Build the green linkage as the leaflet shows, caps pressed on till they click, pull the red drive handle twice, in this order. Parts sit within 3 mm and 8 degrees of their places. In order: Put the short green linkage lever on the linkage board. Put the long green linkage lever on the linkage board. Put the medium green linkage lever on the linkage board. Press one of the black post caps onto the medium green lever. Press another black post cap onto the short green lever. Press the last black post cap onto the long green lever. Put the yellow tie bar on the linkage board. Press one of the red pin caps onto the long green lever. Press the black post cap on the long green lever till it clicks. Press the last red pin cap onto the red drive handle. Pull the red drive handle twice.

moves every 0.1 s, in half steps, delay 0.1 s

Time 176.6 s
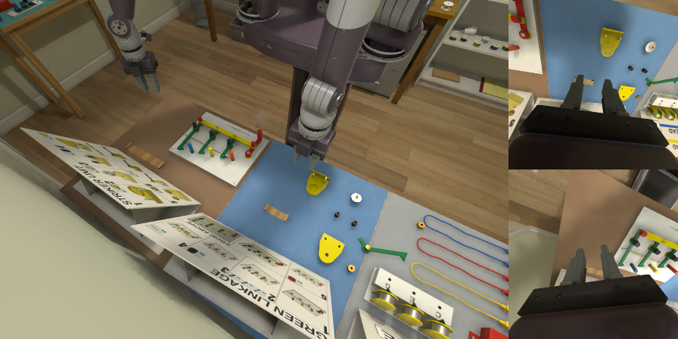C559 R405650421500600500600500500030e444536432 L529644338500600500585500447035e543520354

L504498498
hold
hold
hold
hold
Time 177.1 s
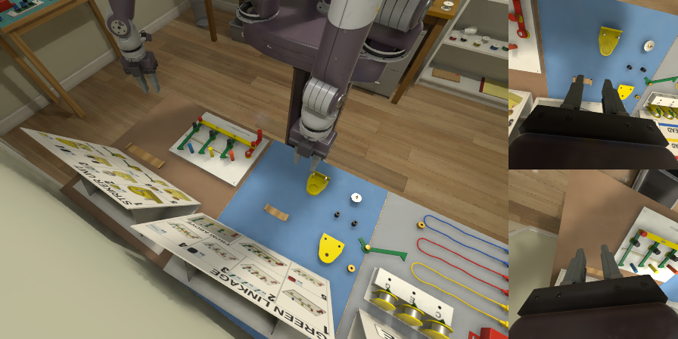C559 R405650421500600500600500500030e444536432 L530644338500600500585500447035e543520354

hold
hold
hold
hold
hold
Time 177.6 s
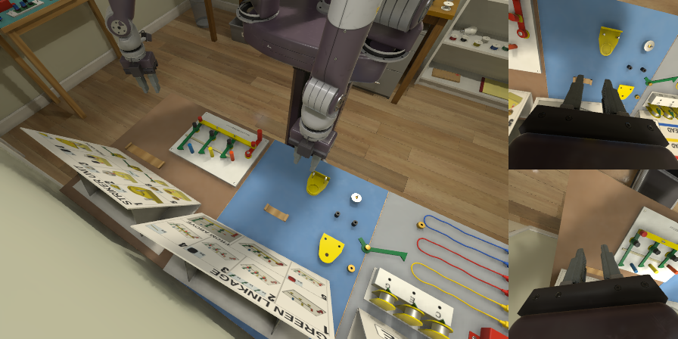C559 R405650421500600500600500500030e444536432 L530644338500600500585500447035e543520354

done
